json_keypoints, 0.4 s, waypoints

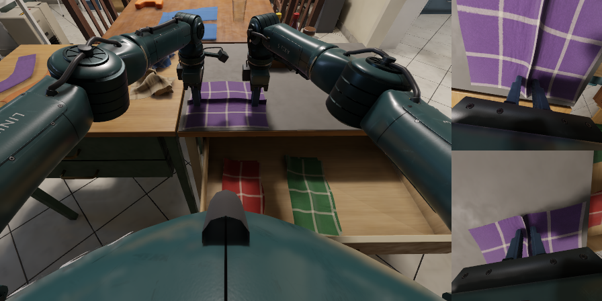R 634 -92 763, 0 0 -100, -100 2 0, 17. L 638 90 763, 0 0 -100, -100 2 0, 22. Base. Head 0 52. Camera 103 0 1181, 62 0 -79, 0 -100 0
{"right": {"points": [633.4, -91.8, 883.1, 652.1, -92.6, 763.2, 615.4, -92.0, 763.1]}, "left": {"points": [637.6, 90.0, 883.1, 616.8, 90.8, 763.2, 658.3, 90.1, 763.1]}, "base": [0.0, 0.0, 0.000], "head": [0.000, 0.908]}

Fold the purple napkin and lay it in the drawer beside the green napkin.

{"right": {"points": [633.9, -92.4, 877.1, 649.7, -92.6, 757.1, 617.7, -92.1, 757.1]}, "left": {"points": [637.2, 89.9, 877.1, 618.0, 90.7, 757.3, 654.3, 90.1, 757.0]}, "base": [-0.1, 0.1, 0.000], "head": [0.001, 0.908]}
